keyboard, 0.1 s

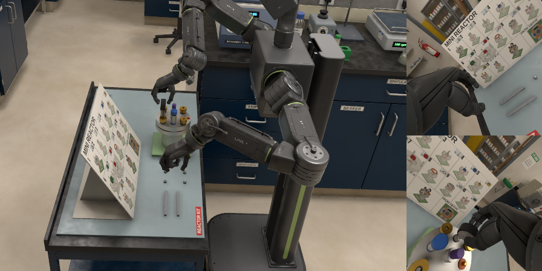R -70 929 1532, -2 100 1, -100 -2 1, 26, tips 12 20 104, 20 58 105, 5 59 105, -8 34 54, -19 34 48. L -9 940 1163, 0 100 0, 100 0 4, 33, tips 12 -17 104, 20 -62 106, 5 -62 105, -8 -34 55, -18 -33 50. Base. Camera 1146, 5 57 82, 100 -8 0

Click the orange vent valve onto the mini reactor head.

R> a1 r4 w1 L> x1
